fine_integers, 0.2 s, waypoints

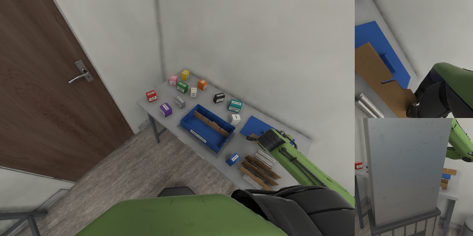R 312 -501 118, -32 -40 -86, 67 -73 9, 0, tips 15 41 124, 17 54 126, 7 44 64, -10 42 57. Base. Head -3 56. Camera 121 -5 713, 56 -3 -83, -6 -100 0
31193,-50089,11825,26156,9849,-6608,0,1500,4061,12433,1658,5356,12563,652,4362,6406,-1000,4150,5670,0,0,0,-586,9742

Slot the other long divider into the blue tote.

31194,-50106,14102,26204,9899,-6590,58,1603,5196,12029,1835,4241,12154,652,4462,6306,-1000,4250,5570,-35,0,6,-586,9742
